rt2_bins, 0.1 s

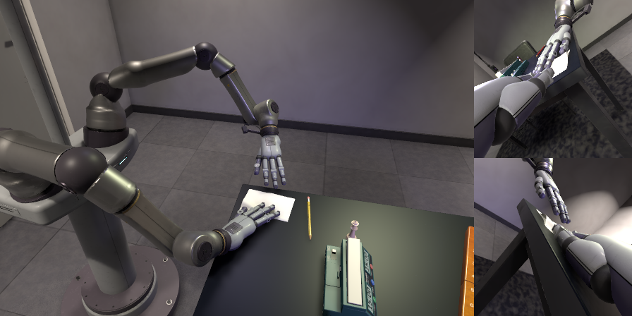R 651 -48 688, 21 37 -90, 33 84 42, 34, tips 61 115 80, 34 160 104, 6 171 110, -22 160 106. L 633 219 718, 15 -25 -96, -35 89 -29, 34, tips 61 -114 82, 34 -159 105, 6 -169 112, -22 -160 106. Camera 862 -673 1442, -30 77 -57, 94 35 -2

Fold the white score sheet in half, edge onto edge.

0 128 128 128 128 128 128 178 128 127 129 128 128 128 128 128 128 128 128 128 128 128 128 128 128 128 172 128 128 128 128 129 129 128 128 128 128 128 128
